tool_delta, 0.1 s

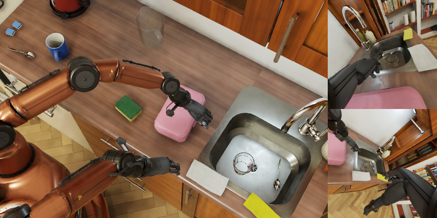R -50 1227 349, 0 100 0, 98 0 20, 81, tips 13 -10 103, 18 89 104, 3 89 105, -11 90 102. L 77 1445 587, -2 93 -38, -100 0 5, 0, tips 54 -80 67, 20 -67 88, 4 -71 93, -12 -66 89. Camera 2437, -3 91 41, 100 3 0

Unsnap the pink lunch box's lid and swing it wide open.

R500500500 L497500505500500500500t499499500i500500500m500500500r500500500
